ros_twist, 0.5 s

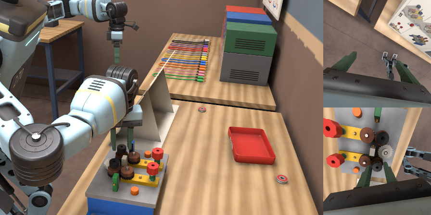R 429 -235 133, 0 0 -100, -99 -11 0, 34. L 411 381 208, 0 0 -100, 0 -100 0, 110. Base. Camera 426 -1023 654, 13 89 -45, 99 -12 6

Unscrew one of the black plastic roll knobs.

right_twist: {linear: {x: 0.000, y: -0.001, z: 0.000}, angular: {x: 0.00, y: 0.00, z: 0.06}}
right_gripper: {position: 0.000}
left_twist: {linear: {x: 0.000, y: 0.000, z: 0.000}, angular: {x: 0.00, y: 0.00, z: 0.00}}
left_gripper: {position: 0.110}
cmd_vel: {linear: {x: 0.000, y: 0.000}, angular: {z: 0.000}}
